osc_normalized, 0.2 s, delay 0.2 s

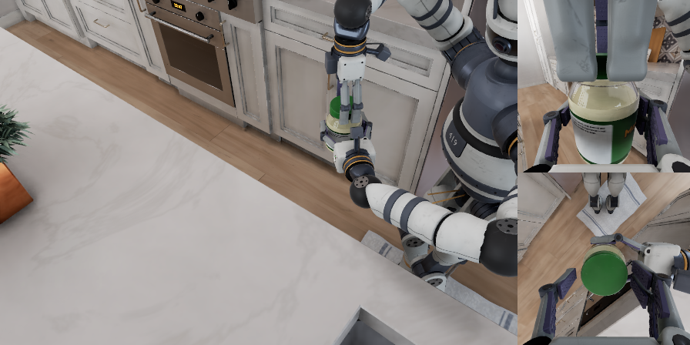R 371 0 125, 0 0 -100, 0 100 0, 87. L 370 -10 56, 0 -100 -9, -100 0 0, 81. Camera 572 745 762, 1 -67 -75, -99 8 -9

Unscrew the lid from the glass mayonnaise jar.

[0.000, 0.000, 0.000, 0.000, 0.000, 0.000, 0.21, 0.000, 0.000, 0.000, 0.000, 0.000, 0.000, -0.18]
